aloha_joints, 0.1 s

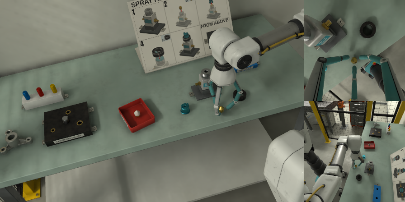R joints 88 42 -96 127 82 -85 -101, 464 -92 875, 0 0 -100, -99 -12 0, 37, tips 0 -25 199, 21 12 199, -21 13 199. Torso joints 342. Base. Camera -157 396 1769, 64 -23 -73, -45 -88 -12
[1.536, 0.730, -1.673, 2.225, 1.431, -1.488, -1.758, 0.21, 0.000, -0.025, 0.199, 0.021, 0.012, 0.199, -0.021, 0.013, 0.199, 0.342, 0.000, 0.000, 0.000]

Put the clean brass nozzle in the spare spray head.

[1.536, 0.730, -1.673, 2.226, 1.429, -1.487, -1.757, 0.19, 0.000, -0.020, 0.199, 0.018, 0.010, 0.199, -0.017, 0.010, 0.199, 0.342, 0.000, 0.000, 0.000]
